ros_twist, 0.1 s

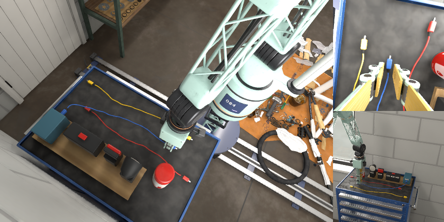R 559 -178 1001, 0 1 -100, 100 4 0, 24. Camera 832 -154 1825, -42 -12 -90, -49 86 12

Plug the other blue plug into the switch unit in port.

twist: {linear: {x: 0.002, y: 0.004, z: -0.025}, angular: {x: 0.00, y: 0.00, z: 0.00}}
gripper: {position: 0.024}
